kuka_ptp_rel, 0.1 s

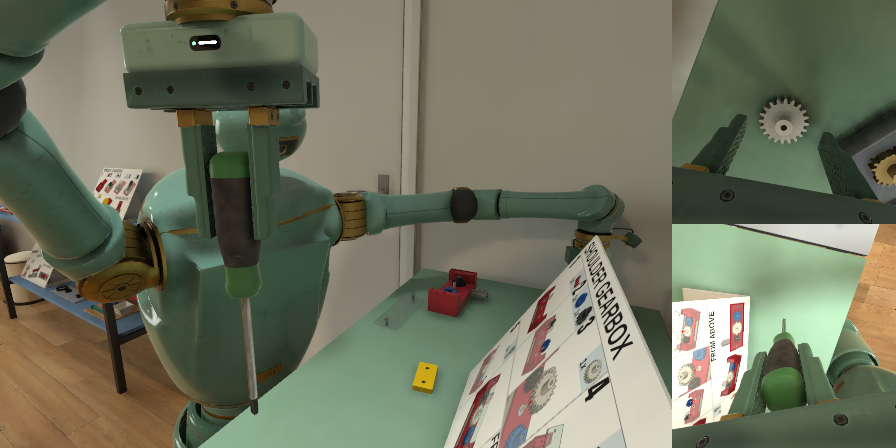R joints 163 27 -119 68 -99 138 -147, 547 -223 347, 0 0 -100, -76 -65 0, 29. L joints 111 70 -87 62 127 -117 -116, 545 600 41, -1 1 -100, 56 -83 -1, 72. Torso joints 147. Base. Camera 783 -334 399, -74 63 -22, 65 76 -2

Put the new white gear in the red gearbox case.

R: GRIP(20.1)
L: PTP_REL {A1 -1.04, A2 0.12, A3 0.06, A4 0.12, A5 -0.61, A6 1.42, A7 -0.73}
